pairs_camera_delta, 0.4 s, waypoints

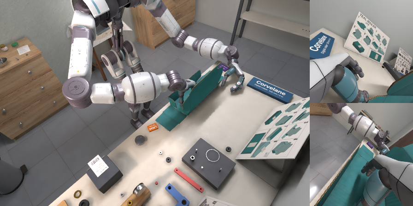R 204 -34 1121, 20 69 69, 70 -60 39, 111, tips 21 -8 153, 30 124 155, 6 124 155. L 462 -106 1159, -60 80 -5, -70 -50 50, 43, tips 21 -26 153, 30 -89 155, 6 -90 154. Base. Camera 907, -10 -63 -77

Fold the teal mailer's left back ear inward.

R: position x=+4 y=+21 z=+24 rotation rx=+0.0 ry=-0.1 rz=+0.0 grip=-1 thumb thumb_x=+0 thumb_y=+0 thumb_z=+0 index index_x=+0 index_y=+0 index_z=+0 middle middle_x=+0 middle_y=+0 middle_z=+0 | L: position x=-5 y=+1 z=-3 rotation rx=-0.1 ry=-0.3 rz=-0.4 grip=+1 thumb thumb_x=+0 thumb_y=+0 thumb_z=+0 index index_x=+0 index_y=+0 index_z=+0 middle middle_x=+0 middle_y=+0 middle_z=+0 | base forward=+0 left=+0 turn_left=+0.0
